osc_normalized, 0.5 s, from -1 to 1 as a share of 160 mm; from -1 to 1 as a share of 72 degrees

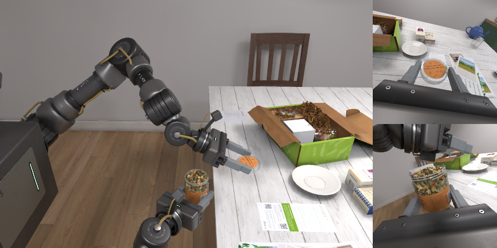R 589 77 87, 49 87 -9, 87 -49 0, 63. L 722 128 155, 91 -11 -40, -12 -99 0, 66. Camera 588 -562 665, -4 87 -50, 100 4 -1

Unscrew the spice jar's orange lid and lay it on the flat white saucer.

[0.000, 0.000, 0.000, 0.000, 0.000, 0.000, 0.03, 0.710, 0.281, -0.283, 0.001, 0.002, 0.064, -0.02]
